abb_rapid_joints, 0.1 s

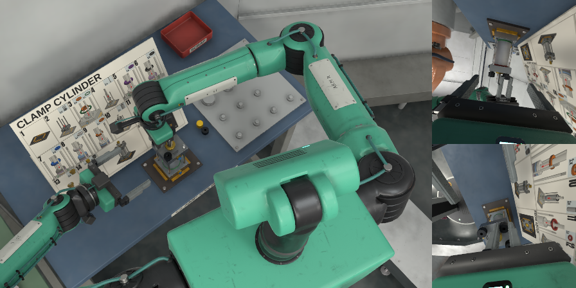R joints 78 13 -93 99 -103 85 -11, 501 48 149, 0 1 -100, 99 12 0, 19. L joints 44 64 -84 114 -5 21 55, 463 134 138, 26 -94 -21, 96 26 0, 110. Torso joints 762. Base. Camera -90 230 1436, 36 -22 -91, -46 -89 4
T_ROB_R: MoveAbsJ [77.6,13.2,-93.4,98.9,-103.1,85.3,-10.6], vmax, fine, tool0;
T_ROB_R: g_MoveTo 19.2;
T_ROB_L: MoveAbsJ [43.9,63.8,-83.9,114.0,-5.2,20.8,54.9], vmax, fine, tool0;
T_ROB_L: g_MoveTo 109.8;
Set_torso [762.2];
Set_base [0.0,0.0,0.0];

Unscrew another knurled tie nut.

T_ROB_R: MoveAbsJ [78.5,13.1,-94.4,98.9,-102.6,84.4,-24.7], vmax, fine, tool0;
T_ROB_R: g_MoveTo 34.2;
Set_base [0.0,0.2,0.0];
